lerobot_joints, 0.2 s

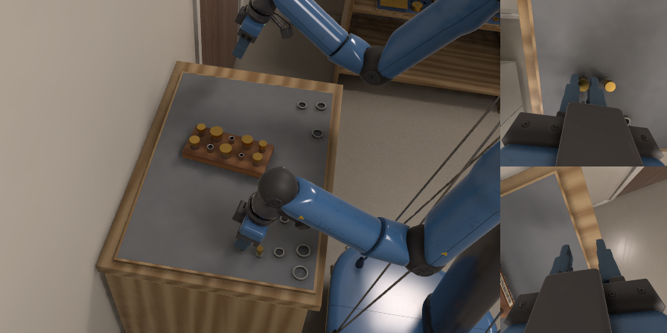R joints 16 25 97 3 -102 -6, 611 -358 114, 34 -5 -94, -16 -99 0, 40. L joints -2 6 112 2 -102 -6, 510 192 44, 27 -4 -96, -16 -99 0, 17. Torso joints 697. Base. Camera 435 811 1070, 7 -62 -78, -99 -16 4
{"right_j1.pos": 16.1, "right_j2.pos": 24.7, "right_j3.pos": 97.2, "right_j4.pos": 2.7, "right_j5.pos": -102.3, "right_j6.pos": -6.0, "right_grip.pos": 42, "left_j1.pos": -2.3, "left_j2.pos": 5.7, "left_j3.pos": 112.1, "left_j4.pos": 1.7, "left_j5.pos": -102.1, "left_j6.pos": -6.2, "left_grip.pos": 18, "t1.pos": 697.4, "forward.pos": 0.0, "left.pos": 0.0, "turn_left.pos": 0.0}

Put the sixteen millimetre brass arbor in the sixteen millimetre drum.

{"right_j1.pos": 16.1, "right_j2.pos": 24.7, "right_j3.pos": 97.2, "right_j4.pos": 2.7, "right_j5.pos": -102.3, "right_j6.pos": -6.0, "right_grip.pos": 42, "left_j1.pos": -2.3, "left_j2.pos": 5.8, "left_j3.pos": 112.4, "left_j4.pos": 1.7, "left_j5.pos": -102.6, "left_j6.pos": -6.1, "left_grip.pos": 10, "t1.pos": 697.5, "forward.pos": -0.1, "left.pos": 0.2, "turn_left.pos": 0.0}
